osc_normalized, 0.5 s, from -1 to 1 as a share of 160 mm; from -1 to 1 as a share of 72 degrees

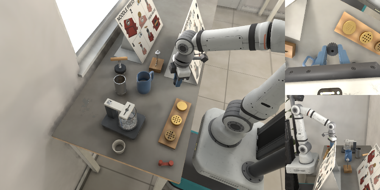R 357 -56 140, 0 -1 -100, -50 87 -1, 27. Base. Camera 312 505 794, 21 -54 -82, -93 -37 1

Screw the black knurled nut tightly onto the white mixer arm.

[0.211, 0.195, 0.105, 0.001, 0.000, 0.281, 1.00, 0.000, 0.000, 0.000]
